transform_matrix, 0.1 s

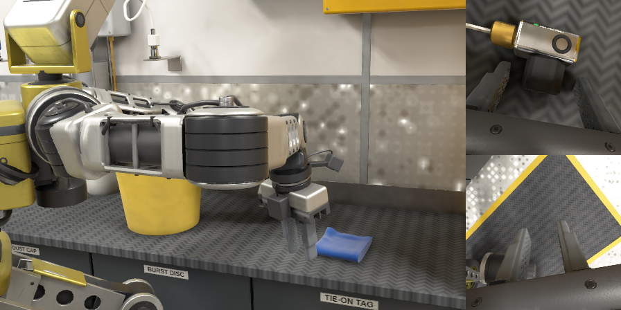R 393 -264 183, 17 5 -98, 26 -97 0, 31. L 656 289 19, 41 42 -81, 72 -69 0, 72. Camera -24 -999 561, 36 90 -24, 92 -38 -4
right matrix: 0.951 0.261 0.167 0.393 0.257 -0.965 0.046 -0.264 0.173 -0.001 -0.985 0.183; gripper: 0.031
left matrix: 0.561 0.720 0.408 0.656 0.586 -0.694 0.419 0.289 0.585 0.004 -0.811 0.019; gripper: 0.072

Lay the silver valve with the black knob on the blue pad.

left matrix: 0.561 0.720 0.409 0.656 0.585 -0.694 0.420 0.290 0.586 0.004 -0.810 0.019; gripper: 0.032
